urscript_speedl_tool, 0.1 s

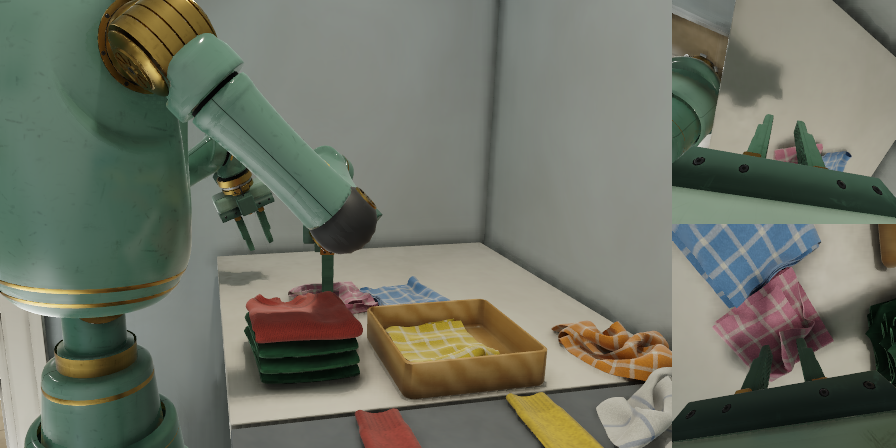R -13 374 1082, 0 100 0, 2 0 -100, 35. L -156 330 1213, 29 94 20, 89 -34 29, 30. Base. Camera 1222, 0 24 97, 100 -1 0

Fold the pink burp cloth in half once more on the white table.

speedl(in_tool([0.000, 0.002, 0.064, 0.00, 0.00, 0.00]), a=5) # right
rq_move(174) # right
speedl(in_tool([0.000, 0.000, 0.000, 0.00, 0.00, 0.00]), a=5) # left
rq_move(185) # left
set_base([0.000, 0.000, 0.00])
